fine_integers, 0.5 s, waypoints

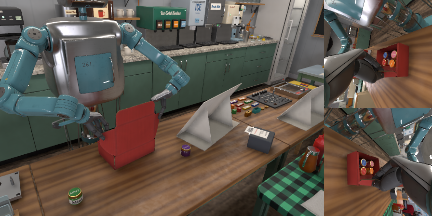R 450 -142 185, 32 31 -89, -63 77 4, 0, tips 15 37 124, 22 47 125, 4 54 124. L 452 148 184, 32 -31 -89, 63 77 -4, 0, tips 15 -38 124, 22 -48 124, 5 -55 124. Base. Camera 1191 -490 706, -67 60 -44, 66 75 4
44995,-14173,18530,-8967,25544,2675,0,1488,3704,12407,2200,4727,12452,361,5449,12413,45174,14774,18412,9008,25508,-2679,0,1515,-3802,12365,2236,-4842,12379,461,-5513,12403,0,0,0

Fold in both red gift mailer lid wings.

43694,-12541,18507,-5273,26280,1558,0,1900,6602,11008,1902,3033,11555,463,4793,12091,43882,13221,18295,5423,26241,-1547,0,1849,-6450,11153,1915,-3461,11667,405,-4894,12033,7,-3,0
